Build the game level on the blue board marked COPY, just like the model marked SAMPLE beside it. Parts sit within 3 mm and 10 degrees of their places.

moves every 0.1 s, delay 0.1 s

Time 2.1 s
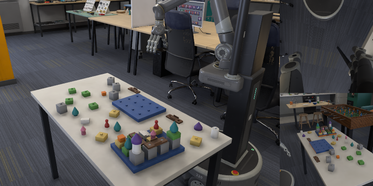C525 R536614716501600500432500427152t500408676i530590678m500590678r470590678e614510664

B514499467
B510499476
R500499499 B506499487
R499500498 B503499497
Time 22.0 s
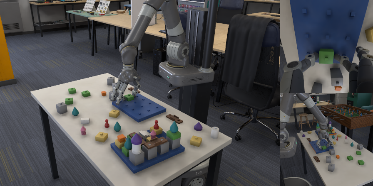C525 R483657589501600500421501439051t500462676i530603673m500536678r470601674e534511626

Rt500498500i500510492r500515489
Rt500501500i500508493r500512491
Ri500508493
Ri500505496r500503497
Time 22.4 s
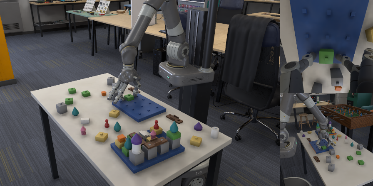C525 R483657589501600500421500439061t500456676i530619662m500540678r470621660e534511626

Ri500505496r500501499
Rr500503498
R500498500r500504496
R500494501r500502498
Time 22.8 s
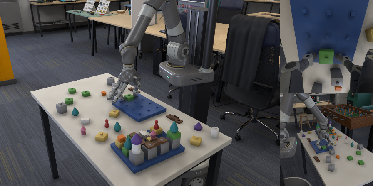C525 R483657589501600500421500439060t500457676i530624658m500540678r470623659e534511626

R500489501i500502498
R499485499
R499483497
R497482492
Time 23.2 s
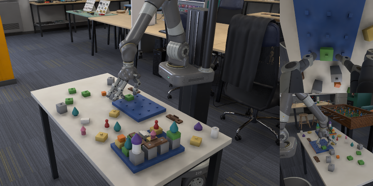C525 R483652589500600500421500439060t500457676i530623659m500540678r470625657e537510628

R494482487500503500500
R491487482500509500500
R490493479500514500500
R490498479500517500500
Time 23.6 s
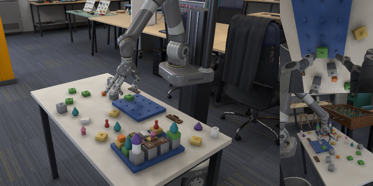C525 R481645584500600500417500444060t500457676i530623659m500540678r470625657e539509629

R490500480500517500500
R490500482500517500500
R491500482500517500500
R492500481500517500500
